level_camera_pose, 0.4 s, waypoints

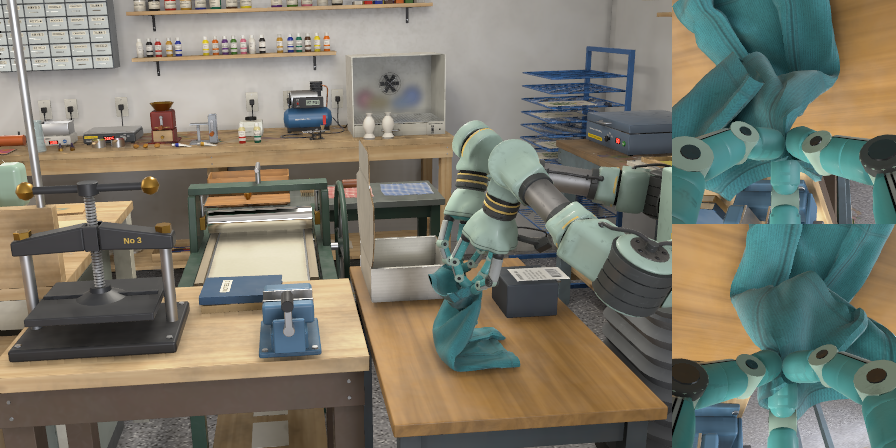R 222 466 1332, -18 95 -26, -11 -28 -95, 1, tips 0 -10 144, 8 4 142, -7 3 142. L 231 466 1232, -23 95 22, 29 28 -91, 2, tips 0 10 143, 7 -4 142, -8 -4 143. Base. Camera 622, -1 27 96, 100 3 0
R555616583482595474489472405001t500500500i500500500m500500500 L558617558477595522529528409002t500500500i500500500m500500500 B500500500

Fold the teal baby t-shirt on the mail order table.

R563619584482595474489472405017t500521487i475486480m525487480 L565620558477595522529528409018t500480487i476514480m527514478 B500501500
